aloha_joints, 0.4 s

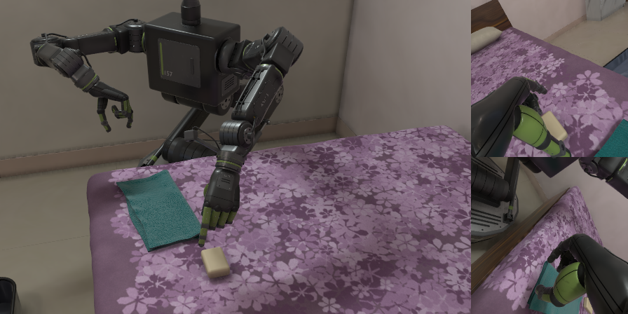R joints 93 26 -79 89 -54 78 95, 427 10 135, 20 26 -94, -79 61 0, 27, tips 15 18 124, 15 76 125, 6 43 74, -10 40 66, -21 39 59. L joints -49 139 15 72 119 -19 48, 651 441 103, 24 -22 -95, -87 -49 -11, 72, tips 15 13 123, 15 -105 123, 6 -44 74, -10 -41 66, -22 -40 59. Torso joints 11. Camera 1399 933 861, -74 -41 -54, -49 87 1
[-0.859, 2.428, 0.259, 1.249, 2.083, -0.335, 0.834, 0.75, 0.015, 0.013, 0.123, 0.015, -0.105, 0.123, 0.006, -0.044, 0.074, -0.010, -0.041, 0.066, -0.022, -0.040, 0.059, 1.619, 0.455, -1.376, 1.556, -0.948, 1.365, 1.653, 0.28, 0.015, 0.018, 0.124, 0.015, 0.076, 0.125, 0.006, 0.043, 0.074, -0.010, 0.040, 0.066, -0.021, 0.039, 0.059, 0.011]

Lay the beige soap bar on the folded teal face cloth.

[-0.895, 2.429, 0.225, 1.215, 1.995, -0.357, 1.167, 0.75, 0.015, 0.013, 0.123, 0.015, -0.106, 0.123, 0.006, -0.044, 0.075, -0.010, -0.041, 0.065, -0.021, -0.040, 0.059, 1.622, 0.531, -1.365, 1.657, -0.933, 1.361, 1.685, 0.28, 0.015, 0.018, 0.124, 0.015, 0.076, 0.125, 0.006, 0.043, 0.074, -0.010, 0.040, 0.066, -0.021, 0.040, 0.059, 0.011]
